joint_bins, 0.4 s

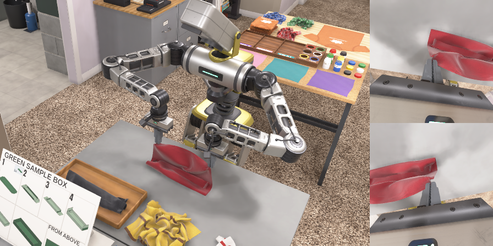R joints 86 32 -93 117 -95 88 -99, 355 -80 943, 0 -2 -100, 8 -100 2, 2. L joints 62 48 -65 123 82 -103 75, 339 174 942, -10 -1 -99, 8 -100 0, 2. Torso joints 432. Base. Camera 1328 688 1952, -67 -44 -59, -58 81 5

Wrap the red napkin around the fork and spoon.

125 118 128 88 128 125 98 0 132 117 125 93 117 131 104 0 128 128 128 128
